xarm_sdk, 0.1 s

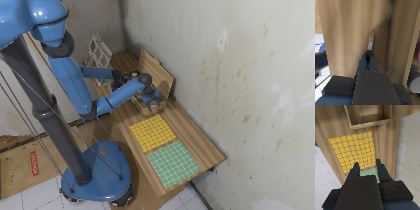R 442 -177 993, 21 2 -98, 97 12 21, 50. L 312 208 817, 1 20 -98, 100 -5 0, 12. Base. Camera 117 -1011 1900, 27 65 -71, 92 -39 -1
right.set_servo_cartesian([441.9, -177.5, 993.3, 168.0, 0.3, 97.1])
right.set_gripper_position(451)
left.set_servo_cartesian([311.8, 207.8, 816.8, -179.8, -11.6, 87.3])
left.set_gripper_position(108)
base.move(0.0, 0.0, 0.0)

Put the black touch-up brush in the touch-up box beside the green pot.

right.set_servo_cartesian([442.0, -177.4, 993.3, 168.0, 0.3, 97.1])
left.set_servo_cartesian([311.9, 208.2, 821.7, -179.9, -11.6, 87.0])
left.set_gripper_position(0)
base.move(0.0, -0.2, 0.0)
